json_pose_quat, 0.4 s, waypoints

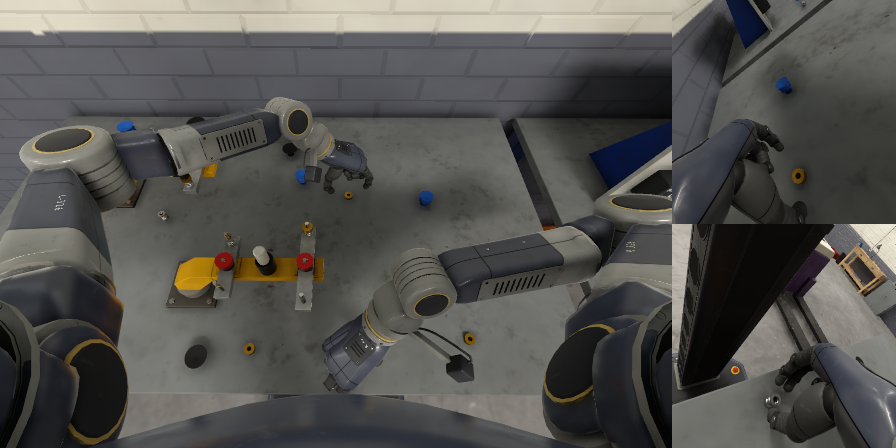R 132 -31 33, 0 0 -100, -64 77 0, 28, tips 15 26 124, 24 68 125, 7 68 125, -10 40 66, -21 39 59. L 520 -30 37, 0 0 -100, -18 98 0, 46, tips 16 -6 122, 15 -90 124, 6 -44 74, -10 -40 66, -22 -39 59. Base. Head 0 60. Camera 100 0 594, 50 0 -87, 0 -100 0
{"right": {"position": [0.132, -0.031, 0.033], "rotation": [0.002, 0.341, -0.940, 0.001], "gripper": 0.028, "thumb": [0.015, 0.026, 0.124], "index": [0.024, 0.068, 0.125], "middle": [0.007, 0.068, 0.125], "ring": [-0.010, 0.040, 0.066], "little": [-0.021, 0.039, 0.059]}, "left": {"position": [0.520, -0.030, 0.037], "rotation": [0.001, -0.089, 0.996, 0.000], "gripper": 0.046, "thumb": [0.016, -0.006, 0.122], "index": [0.015, -0.090, 0.124], "middle": [0.006, -0.044, 0.074], "ring": [-0.010, -0.040, 0.066], "little": [-0.022, -0.039, 0.059]}, "base": [0.000, 0.000, 0.000], "head": [0.000, 1.048]}

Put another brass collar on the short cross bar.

{"right": {"position": [0.132, -0.032, 0.017], "rotation": [0.001, 0.341, -0.940, 0.000], "gripper": 0.018, "thumb": [0.015, 0.031, 0.124], "index": [0.024, 0.064, 0.125], "middle": [0.007, 0.063, 0.125], "ring": [-0.010, 0.040, 0.065]}, "left": {"position": [0.520, -0.031, 0.027], "gripper": 0.024, "thumb": [0.016, -0.018, 0.107], "index": [0.016, -0.070, 0.108], "little": [-0.021, -0.039, 0.060]}}
